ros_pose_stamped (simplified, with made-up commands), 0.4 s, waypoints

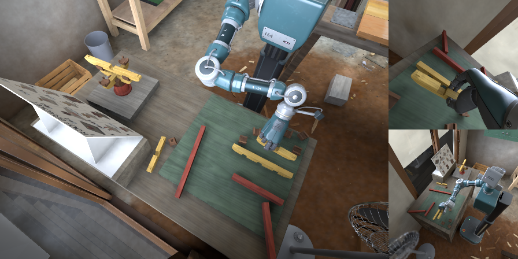R 415 211 935, 0 0 -100, 100 9 0, 15, tips 15 30 124, 24 60 125, 7 60 125, -10 40 61, -21 40 55. Base. Camera 870 167 1707, -38 -28 -88, -59 81 0
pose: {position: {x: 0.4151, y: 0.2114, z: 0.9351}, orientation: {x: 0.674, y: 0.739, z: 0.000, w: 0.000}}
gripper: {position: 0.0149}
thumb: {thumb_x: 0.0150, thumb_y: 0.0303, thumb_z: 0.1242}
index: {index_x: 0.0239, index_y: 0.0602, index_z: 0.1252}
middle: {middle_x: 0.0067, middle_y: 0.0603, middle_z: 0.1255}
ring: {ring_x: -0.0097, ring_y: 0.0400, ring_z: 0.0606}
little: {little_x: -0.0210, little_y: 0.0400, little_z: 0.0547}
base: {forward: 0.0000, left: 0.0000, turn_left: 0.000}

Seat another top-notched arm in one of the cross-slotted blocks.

pose: {position: {x: 0.4420, y: 0.1113, z: 0.9689}, orientation: {x: 0.673, y: 0.739, z: 0.001, w: 0.000}}
gripper: {position: 0.0006}
thumb: {thumb_x: 0.0162, thumb_y: 0.0475, thumb_z: 0.1191}
index: {index_x: 0.0224, index_y: 0.0521, index_z: 0.1222}
middle: {middle_x: 0.0061, middle_y: 0.0519, middle_z: 0.1222}
ring: {ring_x: -0.0097, ring_y: 0.0409, ring_z: 0.0567}
little: {little_x: -0.0212, little_y: 0.0409, little_z: 0.0520}
base: {forward: -0.0002, left: 0.0000, turn_left: 0.000}
